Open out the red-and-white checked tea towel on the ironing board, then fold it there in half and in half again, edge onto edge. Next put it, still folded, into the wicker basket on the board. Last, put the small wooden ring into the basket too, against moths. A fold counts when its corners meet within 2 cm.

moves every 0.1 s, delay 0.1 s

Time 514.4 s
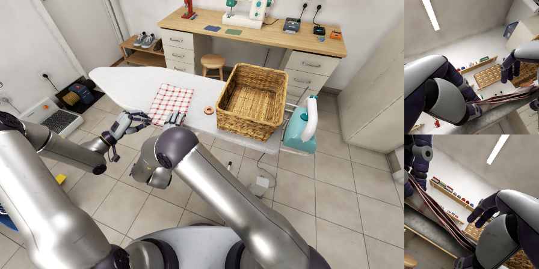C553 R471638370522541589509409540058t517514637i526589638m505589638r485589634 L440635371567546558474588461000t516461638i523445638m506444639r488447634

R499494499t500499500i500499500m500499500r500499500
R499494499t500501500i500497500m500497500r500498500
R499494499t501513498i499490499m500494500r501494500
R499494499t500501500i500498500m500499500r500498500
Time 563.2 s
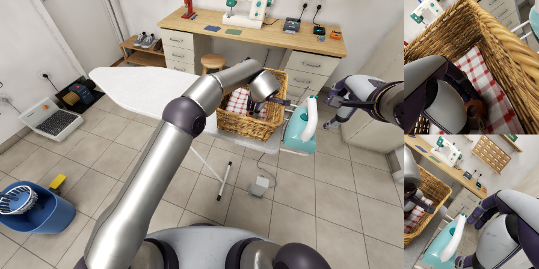C553 R582577327510596526538472588060t516513636i526589638m506589638r485590633 L557633382499600501473501404033t516481637i524434637m506429638r487435634

hold
Lt499495500i500501500m500504499
Lt499500500i500501500m500501500
Lt500501500i500499500m500499500r500499500
Lt500501500i500498500m500498500r500498500
Lt501502500i500497500m500497500r500497500
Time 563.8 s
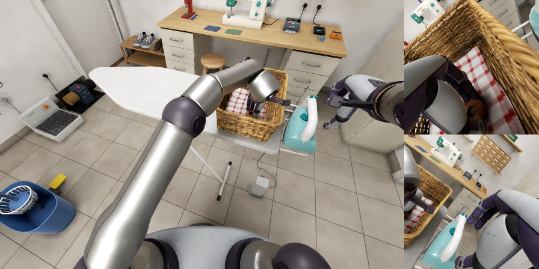C553 R582577327510596526538472588060t516513636i526589638m505589638r485590633 L557633382499600501473501404036t516483637i524434638m506427639r487435634

Lt500503500i500497500m500497500r500496500
Lt500506500i501487500m500489499r499489500
Lt500507500i502482500m500487499r498482500
Lt501503500r499487500
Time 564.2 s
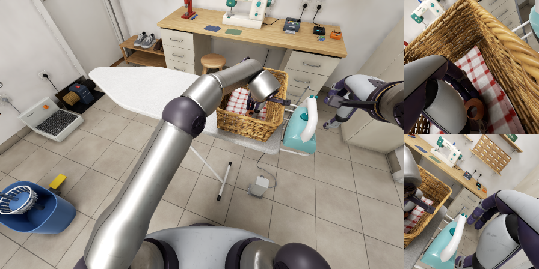C553 R582577327510596526538472588060t516513636i526589638m506589638r485590633 L557633382499600501473501404050t516487637i525424638m505419638r486426634

Lt501499500r499490500
Lt500496500
Lt500496500
hold
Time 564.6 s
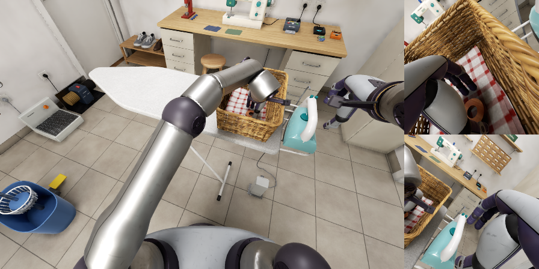C553 R582577327510596526538472588060t516513636i526589638m506589638r485590633 L557633382499600501473501404057t516486637i526413638m505412638r485413634

Li500499500r500499500
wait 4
L500495500
L499487499
L498480497
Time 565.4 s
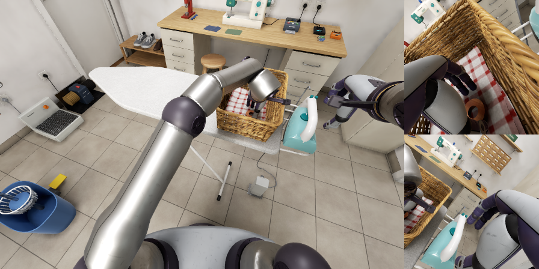C553 R582577327510596526538472588060t516513636i526589638m506589638r485590633 L557631382499600501473501404057t517485637i526412638m506412638r485412634

L496478495
L493476492
L489474487
L488476485
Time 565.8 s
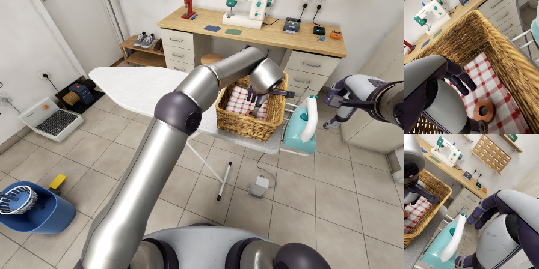C553 R582577327510596526538472588060t516513636i526589638m505589638r485590633 L554621378499600501473501404057t517485637i526412638m506412638r485412634

L489480487
L492487491500500500500
hold
hold
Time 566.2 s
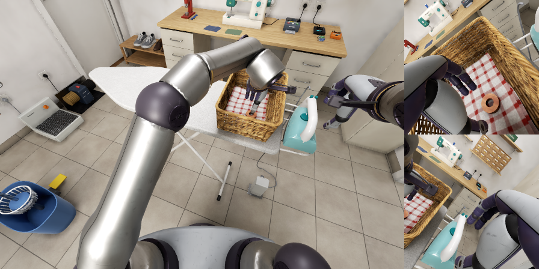C553 R582577327510596526538472588060t516513636i526589638m505589638r485590633 L551614374499600502473501404057t517485637i526412638m505412638r485412634

hold
L497489499502500500500
L493477498505499499500
L490464496507498498500
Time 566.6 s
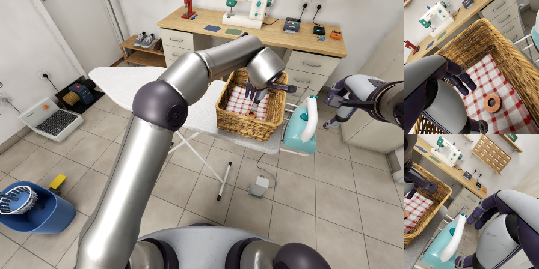C553 R582577327510596526538472588060t516513636i526589638m505589638r485590633 L549610374500600505474505404057t517485637i526412638m505412638r485412634

L486458495508498498500
L477458496507498498500
L467463498505498498500
L457474500503498498500
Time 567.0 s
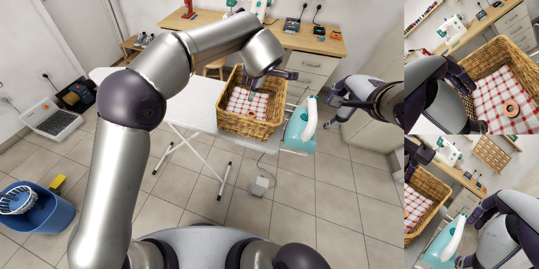C553 R582577327510596526538472588060t516513636i526589638m505589638r485590633 L540593373503599515477515404057t517485637i526412638m506412638r485412634

L451482501501498497500
L449487502500497497500
L449488502500497497500
L448489502500496497500
